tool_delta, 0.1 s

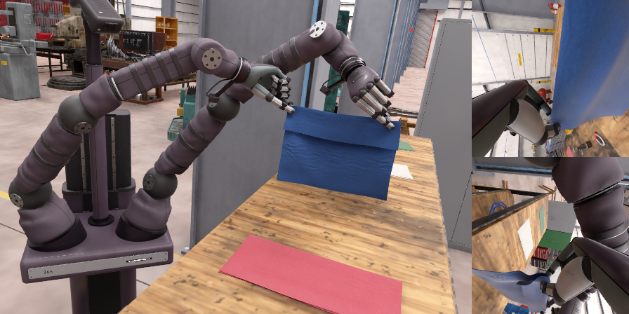R 156 171 941, 80 51 -32, 41 -8 91, 0, tips 15 30 140, 15 44 142, 7 38 66, -9 37 57, -23 35 52. L 369 170 833, 70 63 -34, 43 1 90, 0, tips 15 -32 140, 15 -47 142, 7 -38 66, -9 -36 58, -23 -36 52. Camera 1575, 2 32 95, 100 -7 0

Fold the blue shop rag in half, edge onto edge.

R497508495500499500500t503523492i505477488m500499500r500500500l500500500 L498506494500499500500t502478492i504523488m500501500r500500500l500500500
